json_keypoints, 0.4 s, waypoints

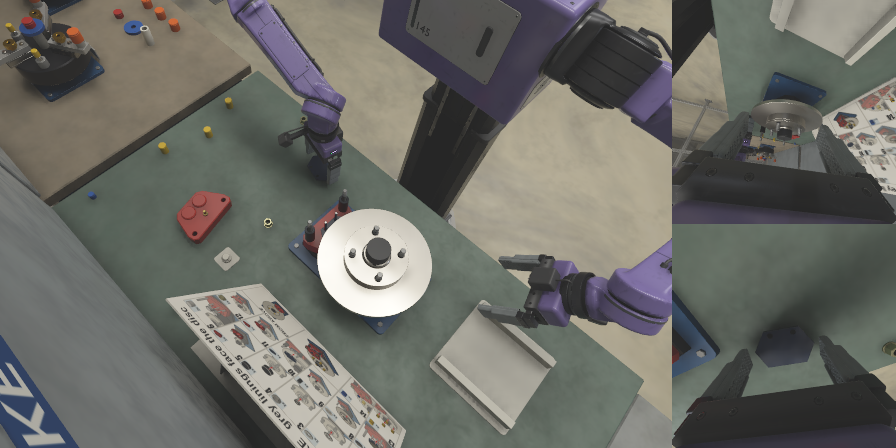R 321 -129 34, 0 0 -100, -24 -97 0, 94. L 354 351 199, 16 -62 -77, 97 25 0, 94. Base. Camera 735 280 888, -34 -28 -90, -71 70 5
{"right": {"points": [321.2, -128.8, 153.7, 334.4, -74.1, 33.4, 307.1, -184.4, 34.0]}, "left": {"points": [334.5, 425.6, 290.4, 409.3, 365.2, 198.8, 299.0, 336.7, 198.3]}, "base": [0.0, 0.0, 0.000]}

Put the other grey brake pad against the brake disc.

{"right": {"points": [320.8, -129.2, 134.3, 334.0, -74.5, 14.1, 306.7, -184.8, 14.6]}, "left": {"points": [334.4, 425.5, 290.4, 409.3, 365.1, 198.8, 299.0, 336.5, 198.3]}}
